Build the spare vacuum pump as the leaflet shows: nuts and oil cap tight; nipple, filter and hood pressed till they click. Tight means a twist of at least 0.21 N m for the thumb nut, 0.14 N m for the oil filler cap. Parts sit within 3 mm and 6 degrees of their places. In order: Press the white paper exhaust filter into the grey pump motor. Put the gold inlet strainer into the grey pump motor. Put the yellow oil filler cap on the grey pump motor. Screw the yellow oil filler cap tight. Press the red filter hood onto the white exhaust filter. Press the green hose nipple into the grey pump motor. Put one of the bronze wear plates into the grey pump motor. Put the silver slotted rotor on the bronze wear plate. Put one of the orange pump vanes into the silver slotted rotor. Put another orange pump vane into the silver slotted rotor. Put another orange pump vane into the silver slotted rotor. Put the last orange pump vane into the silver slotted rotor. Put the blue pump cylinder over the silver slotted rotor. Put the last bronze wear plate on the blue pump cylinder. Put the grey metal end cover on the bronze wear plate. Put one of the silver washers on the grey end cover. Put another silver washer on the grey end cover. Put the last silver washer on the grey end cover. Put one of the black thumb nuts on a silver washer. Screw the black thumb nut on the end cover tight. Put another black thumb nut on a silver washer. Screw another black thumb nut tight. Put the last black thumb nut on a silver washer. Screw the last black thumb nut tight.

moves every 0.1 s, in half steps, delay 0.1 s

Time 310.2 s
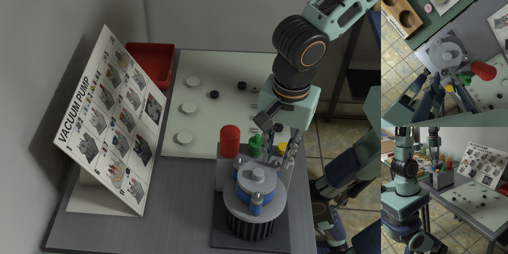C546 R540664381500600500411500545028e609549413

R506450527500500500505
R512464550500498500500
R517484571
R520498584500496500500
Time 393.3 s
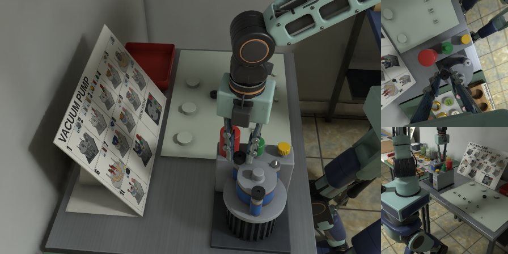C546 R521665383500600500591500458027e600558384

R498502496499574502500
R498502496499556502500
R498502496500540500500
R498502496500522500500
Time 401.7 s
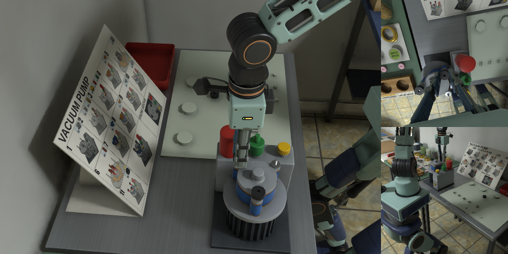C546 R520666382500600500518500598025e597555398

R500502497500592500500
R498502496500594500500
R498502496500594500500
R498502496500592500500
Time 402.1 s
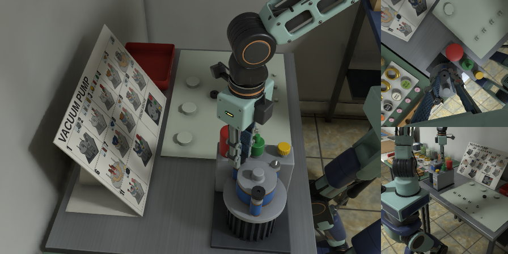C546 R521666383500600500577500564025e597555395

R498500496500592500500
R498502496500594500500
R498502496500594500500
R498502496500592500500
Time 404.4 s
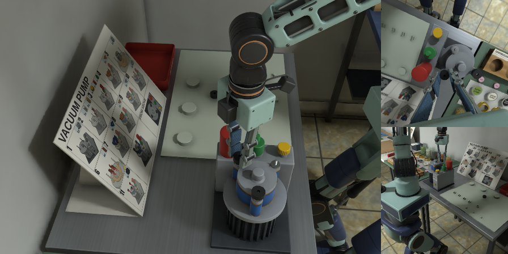C546 R521666383500600500554500416025e599557386

hold
hold
R500500500500490500500
R498500499500476500500
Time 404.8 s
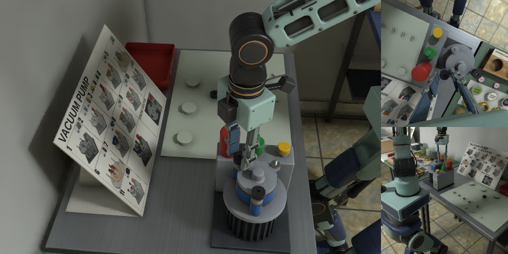C546 R521666383500600500555500416035e599557387

R498500499500460500500
R500500500500444500500
R500500500499428502500
R500500500499412502500
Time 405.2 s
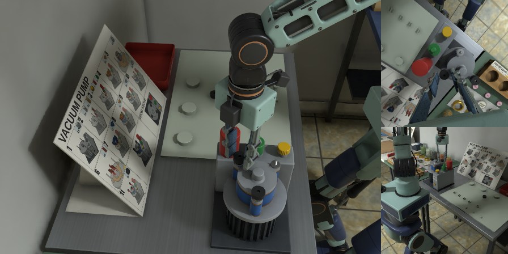C546 R521666383500600500581500441035e599556390

R500500500500402500500
R500500500500398500500
R500500500500400500500
R500500500500400500500
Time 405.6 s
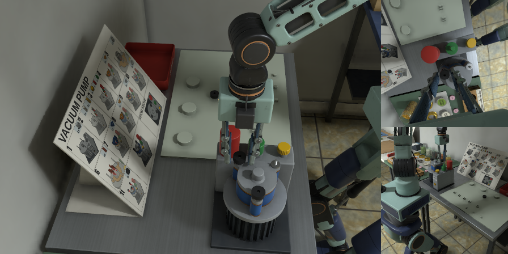C546 R521666383500600500600500510035e598555394

R500498500500398500500
R500498500500400500500
R500500500500398500500
R498502499500400500500
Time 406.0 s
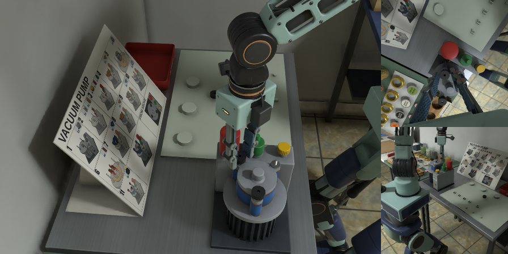C546 R520666382500600500565500576035e597554398

R498502499500400500500
R500500500500400500500
R502500501500400500500
R500500500500400500500
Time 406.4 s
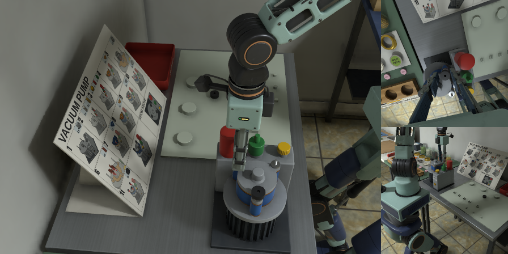C546 R520666382500600500503500600035e596554400

R500500500500402500500
R500498500500400500500
R500500500500400500500e499500504
R500500500500398500500
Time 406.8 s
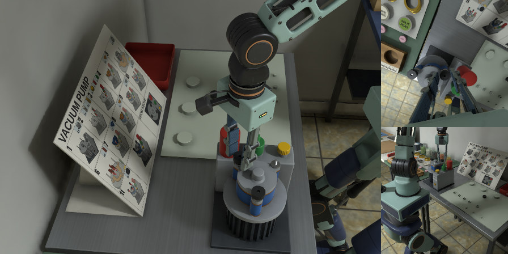C546 R520666382500600500427500568035e595554403

R501500498501400498500
R502500501500400500500
R500502500500400500500
R500500500500400500500
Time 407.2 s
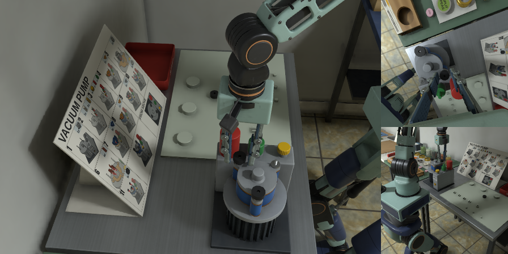C546 R521666382500600500400500499035e594554406

R500500500500398500500
R500500500500398500500
R500500500500398500500
R500500500500402500500
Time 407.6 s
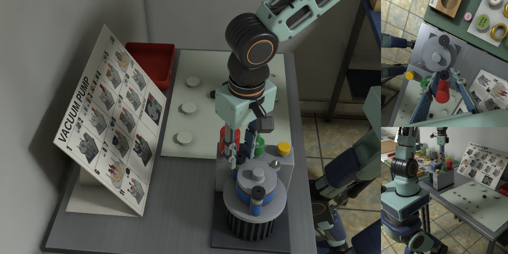C546 R521666382500600500423500436035e594554408

R500500500500408500500
R500500500500420500500
R500500500500436500500
R500500500500452500500
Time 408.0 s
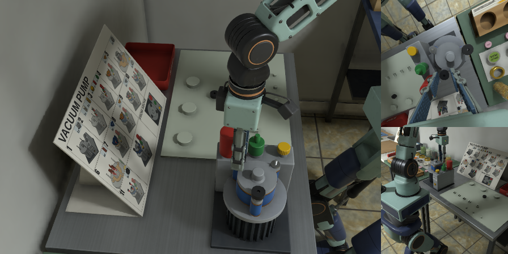C546 R521666382500600500487500401035e593554411

R502500501500470500500
hold
R500498500
hold
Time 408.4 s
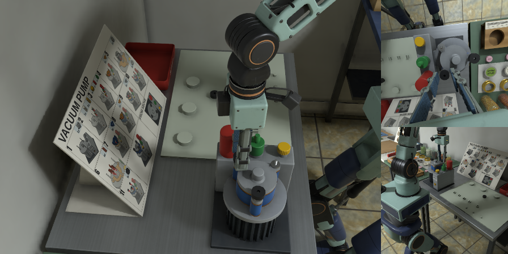C546 R521666383500600501506501400035e593554411

R500500500500500500465
hold
hold
hold
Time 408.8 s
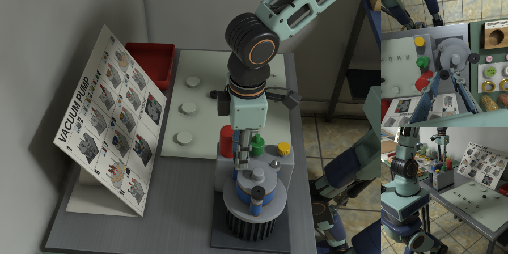C546 R521666383500600501506501400027e593554411

hold
hold
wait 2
R498500499500510500500
R498500499500526500500
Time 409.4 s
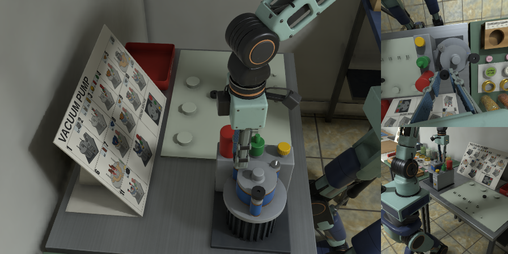C546 R521666383500600501503501400027e593554411

R500502500500548500500
R500502500499566502500
R500502500499580502500
R500502500500588500500
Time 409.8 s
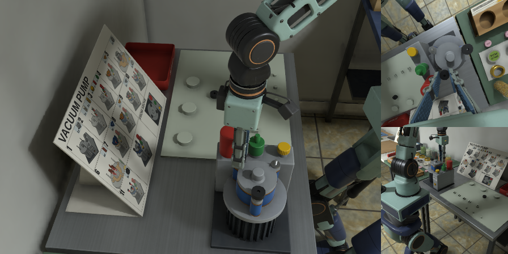C546 R521666382499600500465500406027e593554410

R498502499500592500500
R500502500500592500500
R500502500500590500500
R500502500500592500500
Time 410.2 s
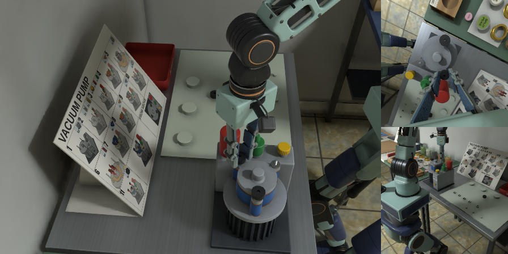C546 R521666382500600501410500457027e594554408

R500502500500594500500
R500502500500592500500
R500502500500592500500
R500502500500592500500
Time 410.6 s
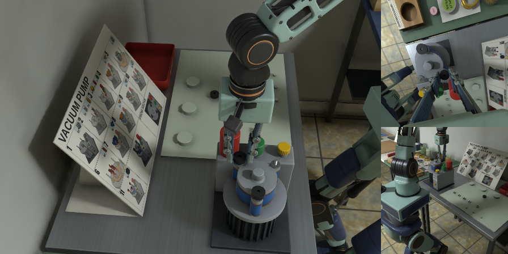C546 R521666382500600501404500527027e594554405

R500500500500590500500
R500502500500590500500
R500502500500592500500
R500500500500592500500
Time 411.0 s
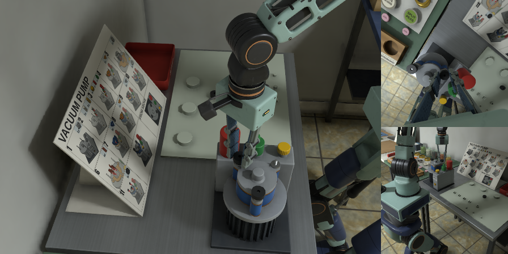C546 R521666382501600500442500582027e595554403

R500500500500594500500
R500502500500592500500
R501502498500590500500
R501502498500590500500
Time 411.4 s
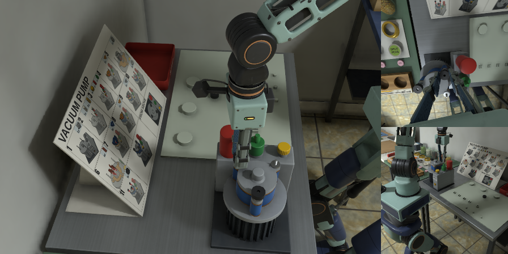C546 R520666382501600500508500600027e596554401

R501502498500594500500
R501502498502590501500
R501502498500590500500
R501502498500592500500
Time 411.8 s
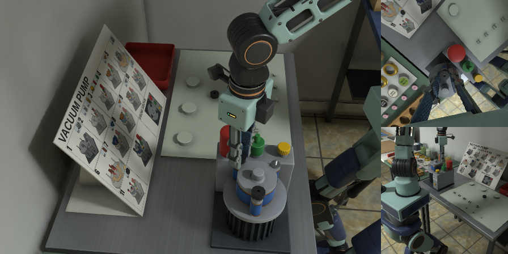C546 R521666383500600500570500571027e597554399

R501502498500594500500
R501500498500592500500
R501502498500592500500
R501502498500592500500
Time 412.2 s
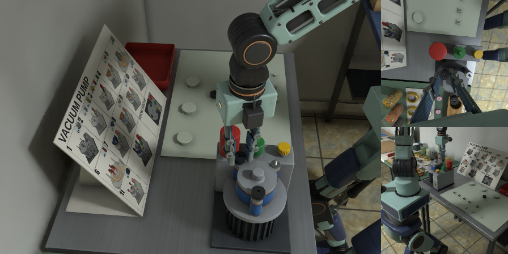C546 R521666383500600500600500508027e597555396

R498502499500592500500
R498500499500592500500
R498500499500588500500
R501502498500582500500
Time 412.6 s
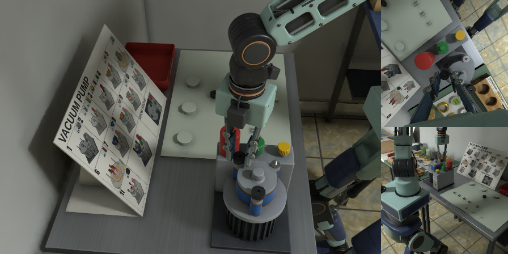C546 R521666383500600500582500443027e598555393

R500502500500566500500
R498502499500550500500
R498502499500526500500
R498502499500508500500
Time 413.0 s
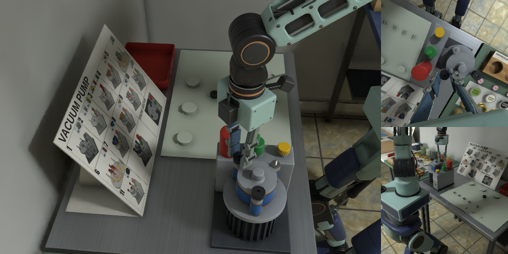C546 R521666383500600500555500417027e598556391

hold
hold
R500502500500500500514
R498502499500500500508
hold
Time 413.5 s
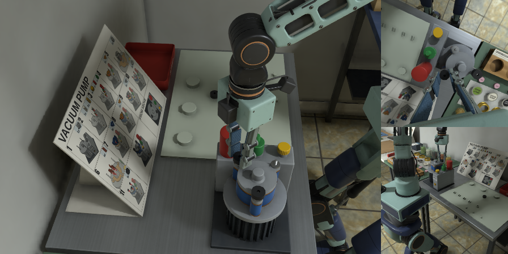C546 R521666383500600500554500416028e598556390

R500500500
R502498501499492502500
R502498501499478502500
R499498502500462500500
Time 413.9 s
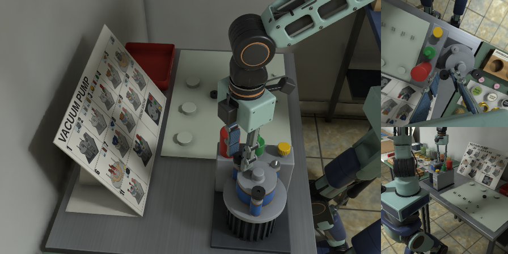C546 R521666383499600500558500419035e599556391

R497500500501444498500
R500500500500428500500
R503500500500414500500
R502500501500404500500
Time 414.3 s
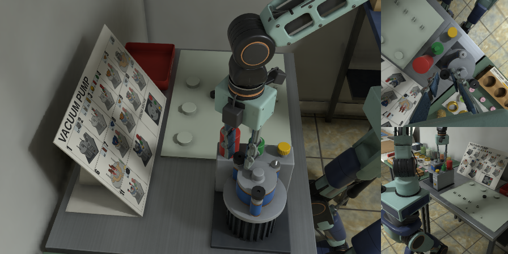C546 R521666383500600500589500454035e598555394

R498500499500400500500
R499500502500400500500
R500500500500400500500
R500500500500400500500
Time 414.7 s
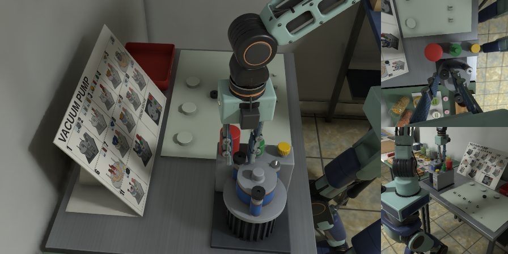C546 R521666383500600500596500527035e597554398

R500500500500400500500
R500500500500400500500
R500500500500398500500
R500500500500398500500
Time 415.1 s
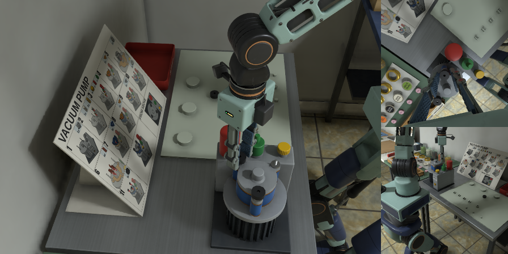C546 R521666383500600500550500586035e596554401

R500500500501402498500
R500500500501400498500
R500500500500398500500
R500500500500400500500
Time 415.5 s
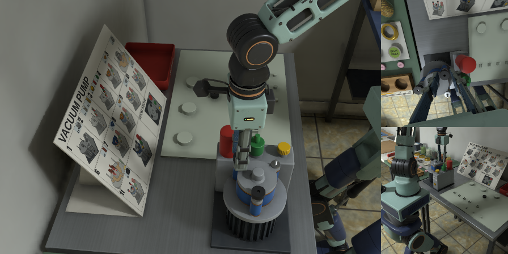C546 R521666382500600500477500597035e595554404

R500500500500400500500
R500500500500402500500
R500498500500400500500
R500498500501398498500
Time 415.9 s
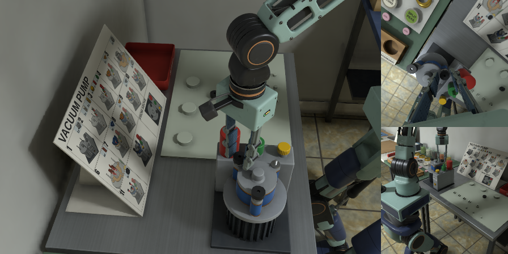C546 R521666382500600500417500555035e595554407

R500500500501398498500
R500502500500398500500
R500500500500400500500
R500500500500400500500e499500504
